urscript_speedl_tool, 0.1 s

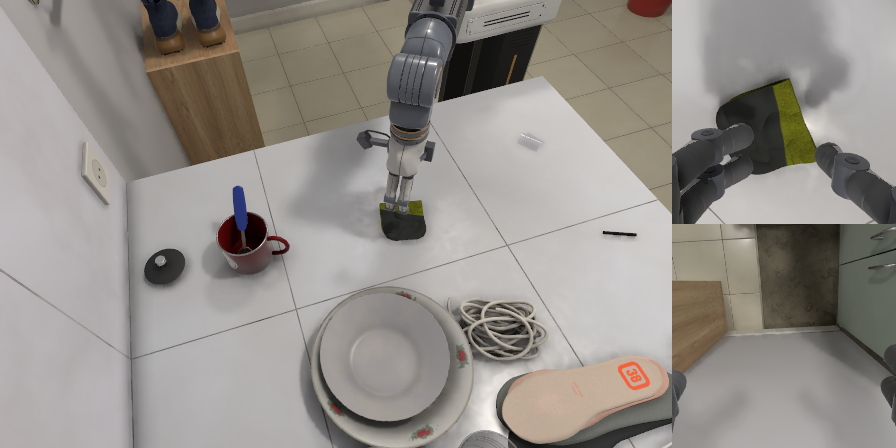R -361 439 959, 0 100 0, 29 0 -96, 126, tips 0 -75 146, 12 74 147, -12 74 147. L 85 629 496, 0 100 -1, 35 1 94, 41, tips 0 29 146, 12 -28 146, -12 -28 147. Camera 696, -5 82 57, 100 6 0

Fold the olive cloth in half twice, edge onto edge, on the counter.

speedl(in_tool([0.000, 0.000, 0.000, 0.00, 0.00, 0.00]), a=5) # right
rq_move(0) # right
set_thumb([0.000, 0.000, 0.000]) # right
set_index([0.000, 0.000, 0.000]) # right
set_middle([0.000, 0.000, 0.000]) # right
speedl(in_tool([0.000, -0.003, -0.040, 0.01, 0.01, 1.33]), a=5) # left
rq_move(173) # left
set_thumb([0.000, 0.000, 0.000]) # left
set_index([0.000, 0.000, 0.000]) # left
set_middle([0.000, 0.000, 0.000]) # left
